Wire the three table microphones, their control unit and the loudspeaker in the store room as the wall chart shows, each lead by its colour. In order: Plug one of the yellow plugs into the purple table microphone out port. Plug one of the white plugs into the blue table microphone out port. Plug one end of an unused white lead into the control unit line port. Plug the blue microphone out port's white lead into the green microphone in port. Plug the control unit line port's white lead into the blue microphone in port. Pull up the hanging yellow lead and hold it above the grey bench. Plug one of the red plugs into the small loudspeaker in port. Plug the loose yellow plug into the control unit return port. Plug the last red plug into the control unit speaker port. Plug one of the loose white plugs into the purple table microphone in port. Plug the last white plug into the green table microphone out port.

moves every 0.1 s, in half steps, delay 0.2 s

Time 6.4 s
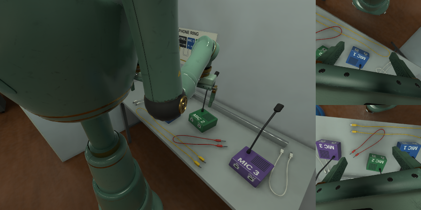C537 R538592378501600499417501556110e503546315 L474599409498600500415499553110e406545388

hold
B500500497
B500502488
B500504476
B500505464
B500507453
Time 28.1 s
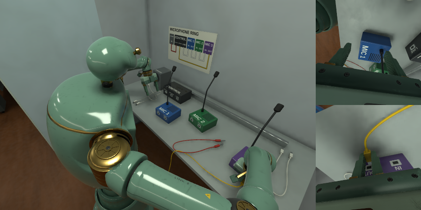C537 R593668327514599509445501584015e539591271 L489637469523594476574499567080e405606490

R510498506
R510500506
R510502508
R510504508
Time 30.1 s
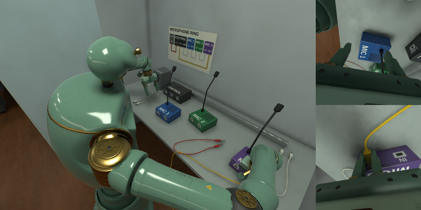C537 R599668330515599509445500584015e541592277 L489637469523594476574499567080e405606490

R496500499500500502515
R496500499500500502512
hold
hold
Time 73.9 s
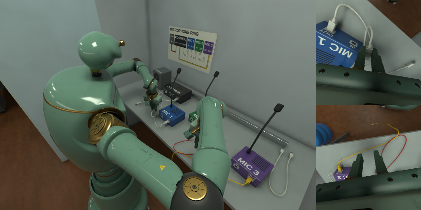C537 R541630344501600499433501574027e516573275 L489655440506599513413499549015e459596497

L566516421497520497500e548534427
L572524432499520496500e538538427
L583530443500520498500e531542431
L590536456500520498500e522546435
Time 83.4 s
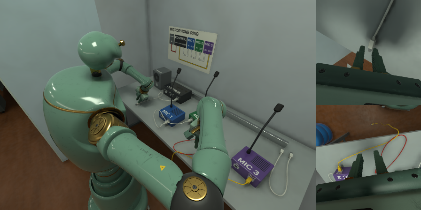C537 R541630344500600499433501574027e516573275 L455668483459588525556546431019e422601514

L502540501
L500530502
L497516503
L494508508
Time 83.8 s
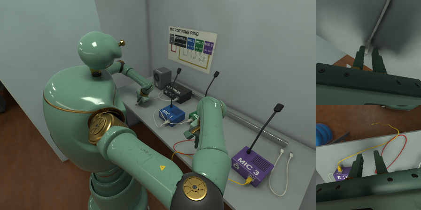C537 R541630344500600499433501574027e516573275 L455674483459588525556546431019e422605513

L490508511
L489508513
L490510511495500497500
L493510506490500494500
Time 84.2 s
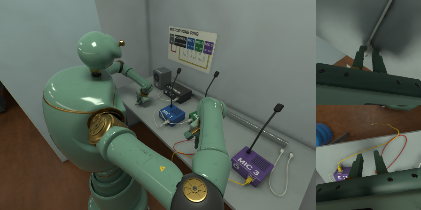C537 R541630343500600499433501574027e516573275 L455675484459587526556547432020e421605513

L495510503483500488500
L493508504475500481500
L493510504472498478496
L495510503470500476500
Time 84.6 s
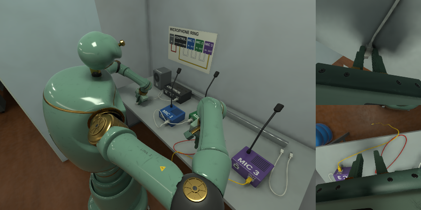C537 R541630344500600499433501574027e516573275 L454675485465592518559536428018e415605514

L495508503470500478500
L496508501470500478500
L496508501477500483500
L497506503489500490500
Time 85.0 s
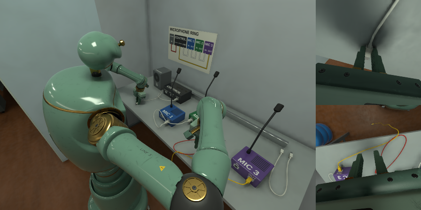C537 R541630344500600499433501574027e516573275 L454676486482598496563509423016e400601514

hold
L498504500502500500492
L498504500502500501492
L498504500500500502492
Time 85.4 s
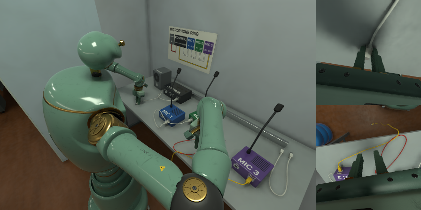C537 R541630343500600499433501574027e516573275 L453676486488599488564498423016e394598514

hold
hold
hold
L506476490502496500500
L517450475503492497500
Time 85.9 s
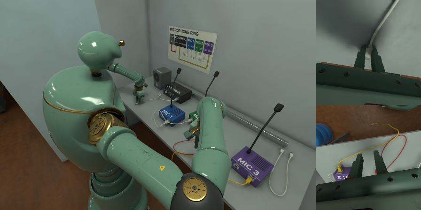C537 R541630344500600499433501574027e516573275 L453676486488599489563499423015e394598514

L531440456507484494500
L541446437509476494500
L550458426511474493500
L551472428511468493500
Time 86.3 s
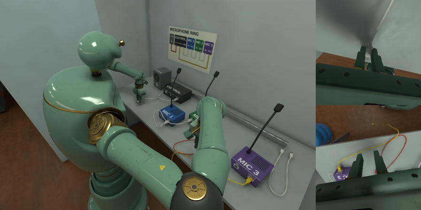C537 R541630344501600499433501574027e516573275 L458666479492599492570500429015e396598514

L533484455509438496500
L510494483506406501500
L498500499503394503500
L498500500505392503500
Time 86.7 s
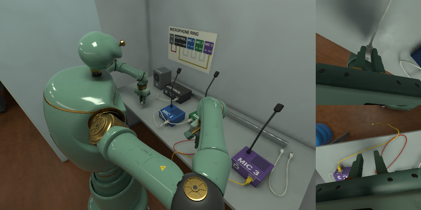C537 R542630344500600499433501574027e516573275 L468661468497600498592502460015e410602515

L500500500505392503500
L500498498505390503500
L498498500505390505500
L498500500505390505500
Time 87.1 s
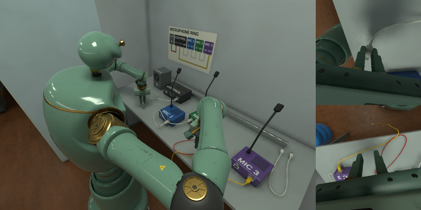C537 R541630344500600499433501574027e516573275 L468661469497600498596504529015e411600515

L500500500505392503500
L500500500505392503500
L500498498505392503500
L503498493505396503500
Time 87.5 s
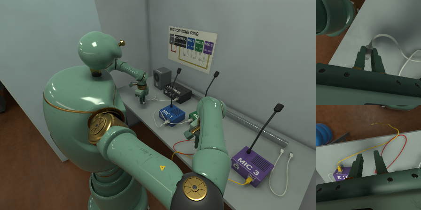C537 R541630344500600499433501574027e516573275 L468661472495600499534503594015e411599515

L523494466505424497500
L544490436506454492500e588504489
L555492421508470490500
L559496418509472488500
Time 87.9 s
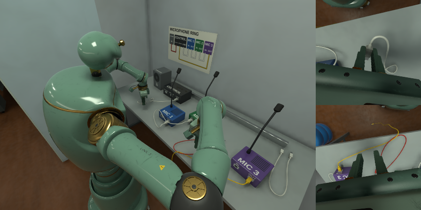C537 R541630344501600499433501574027e516573275 L469660468496600500470499595015e415599515

L557500419507472488500
L557506421505472486500
L560516424505472486500
L561524428505472486500
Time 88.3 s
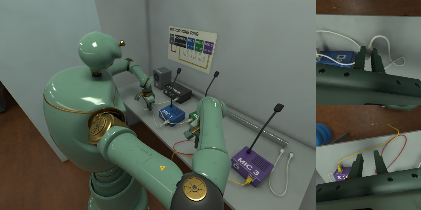C537 R541630344501600499433501574027e516573275 L481660450504600506451496587015e440600508

L552534441504478489500
L539538458502486491500
L522526478
hold
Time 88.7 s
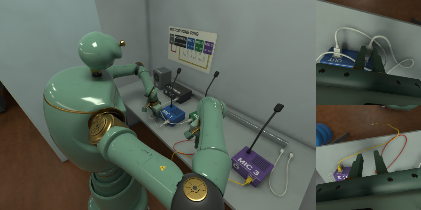C537 R542630344500600499433501574027e516573275 L493666436510599512436497577015e460603495

hold
L499498502500498498500
hold
hold
